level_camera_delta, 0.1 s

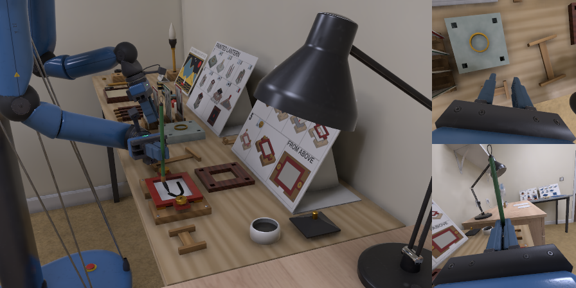R -142 408 961, 48 -14 -87, -87 0 -49, 8. L -222 449 1364, 33 94 -10, -3 -9 -100, 35. Base. Camera 541, -1 37 93, 100 3 0

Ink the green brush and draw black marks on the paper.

R494500520500500500492 L500500500 B500500500
